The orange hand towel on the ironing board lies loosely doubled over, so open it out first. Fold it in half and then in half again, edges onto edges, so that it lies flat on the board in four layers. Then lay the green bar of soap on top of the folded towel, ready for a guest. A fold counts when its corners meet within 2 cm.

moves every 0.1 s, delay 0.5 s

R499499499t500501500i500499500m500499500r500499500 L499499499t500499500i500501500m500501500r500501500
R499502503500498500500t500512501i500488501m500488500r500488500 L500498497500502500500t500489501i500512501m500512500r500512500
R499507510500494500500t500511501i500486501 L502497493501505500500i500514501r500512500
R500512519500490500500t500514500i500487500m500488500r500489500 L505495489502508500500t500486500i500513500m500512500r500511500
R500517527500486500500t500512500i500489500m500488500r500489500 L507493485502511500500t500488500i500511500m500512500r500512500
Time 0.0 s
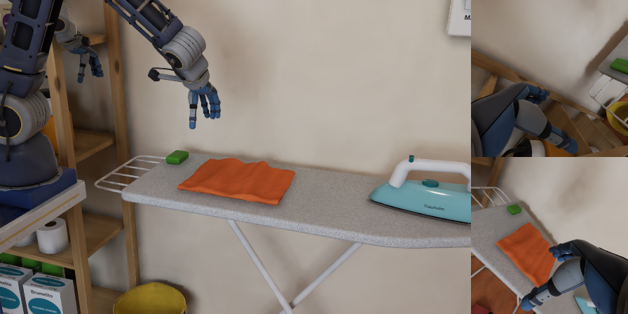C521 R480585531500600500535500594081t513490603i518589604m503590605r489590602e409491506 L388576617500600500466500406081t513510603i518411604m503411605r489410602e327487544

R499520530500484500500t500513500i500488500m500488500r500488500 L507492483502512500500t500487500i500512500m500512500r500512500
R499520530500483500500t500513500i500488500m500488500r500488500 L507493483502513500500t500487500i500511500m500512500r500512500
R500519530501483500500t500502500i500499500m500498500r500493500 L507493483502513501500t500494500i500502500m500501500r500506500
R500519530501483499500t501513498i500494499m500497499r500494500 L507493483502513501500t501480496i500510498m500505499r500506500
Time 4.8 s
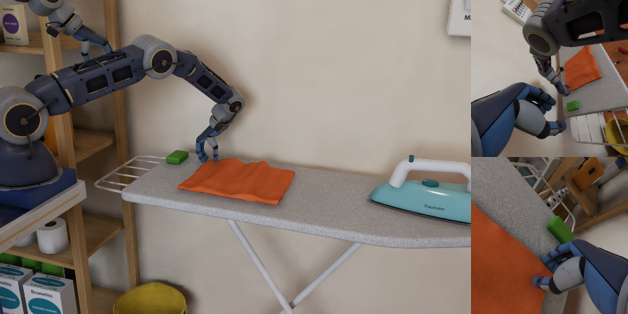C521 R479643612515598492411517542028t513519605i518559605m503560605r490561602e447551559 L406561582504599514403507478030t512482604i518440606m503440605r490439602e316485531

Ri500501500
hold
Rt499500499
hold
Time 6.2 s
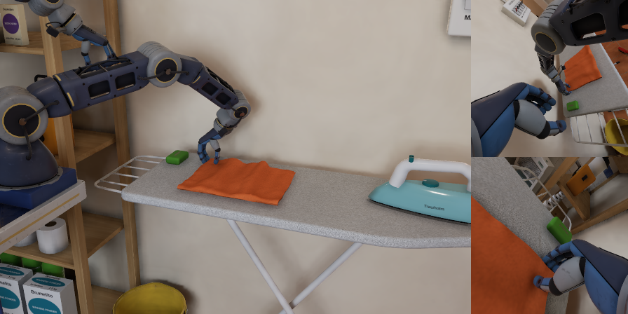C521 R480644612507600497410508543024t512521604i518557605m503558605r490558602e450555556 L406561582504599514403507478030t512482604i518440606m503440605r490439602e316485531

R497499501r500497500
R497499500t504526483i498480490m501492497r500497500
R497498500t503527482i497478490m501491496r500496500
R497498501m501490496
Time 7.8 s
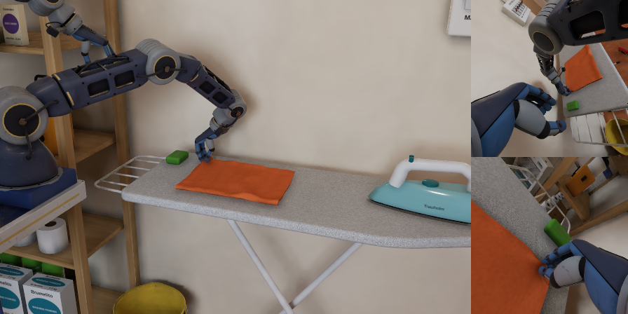C521 R477644613507600498410507542000t515537601i518549605m505546604r490543603e449554557 L406561582504599514403507478030t512482604i518440606m503440605r490439602e316485531

R507481491
R505486493
R503490495
R501495497
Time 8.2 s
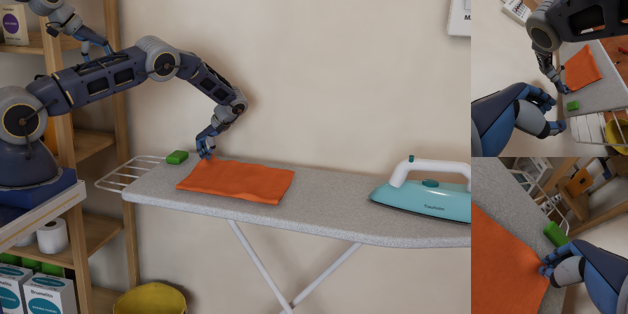C521 R478640611507600498410507542000t515537602i518549606m505546604r490542603e450551555 L406561582504599514403507478030t512482604i518440606m503440605r490439602e316485531

hold
hold
hold
R501496496500504501500 L502502500
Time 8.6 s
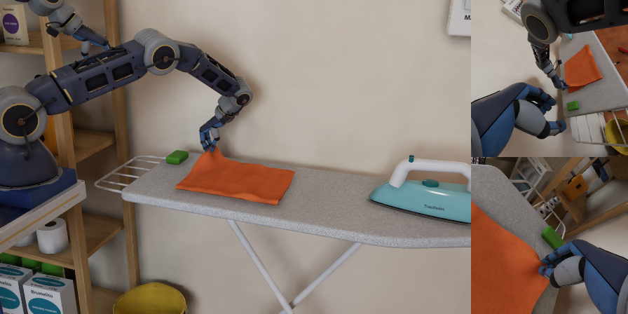C521 R482632608507600498410507542000t515537602i518549606m505546604r490542603e450547552 L406561582504599514403507478030t512482604i518440606m503440605r490439602e316485531

R504492492501508501500 L506506502500501500500
R507489487501512501500 L513512506499502500500
R508486485501515502500 L520517509498503500500
R509485483502516502500 L525522511498504500500
R509485483502516501500 L528525512498504500500
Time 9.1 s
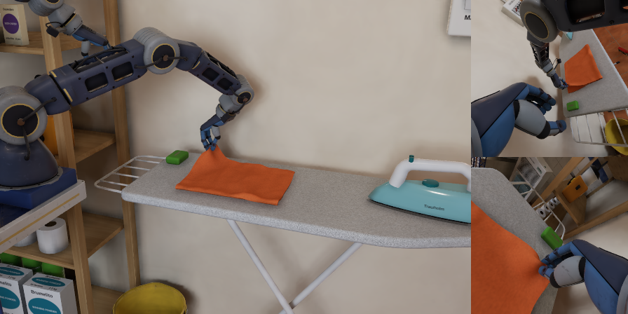C521 R482631607507600498410507542000t515537602i518549606m505546604r490542603e450546552 L406561582504599514403507478030t512482604i518440606m503440605r490439602e316485531

R508486483501517501500 L529526512498504500500
R508486483501517502500 L529526513498505500500
R509487481501517502500 L529526513498505500500
R509488480501516501500 L529526512498504500500
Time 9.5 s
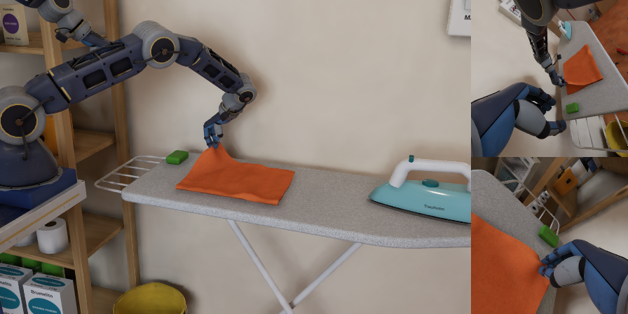C521 R485627603504600498418505558000t514537602i518549606m505546604r490542603e451541546 L412567585504599512402506481030t512482604i518440606m503440605r490439602e323486537

R509489480501516500500 L528525512497504500500
R509490480501517500500m499488494 L529525512497504500500
R508491479500517500500 L529526513498504500500
R508492478500517500500 L529527513499505500500
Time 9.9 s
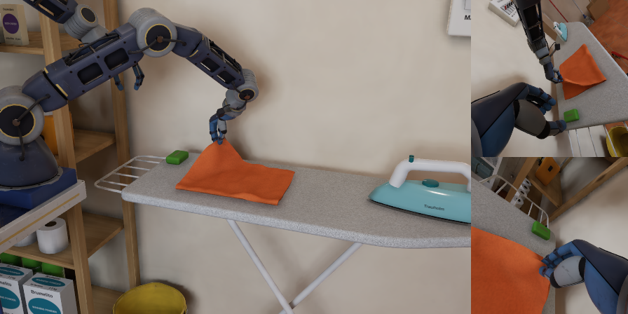C521 R489621595502600499436502577000t514537601i518549606m505547604r490542603e451533538 L425579591504600508401505487030t512482604i518440606m503440605r490439602e339491550

R508493479500517500500t506532478r500499500 L528527512499504499500
R508494480500516500500e493489492 L527528511499503499500
R506495484500515500500i498474486 L526529511500503500500
R504497487500515500500 L526530511501503499500
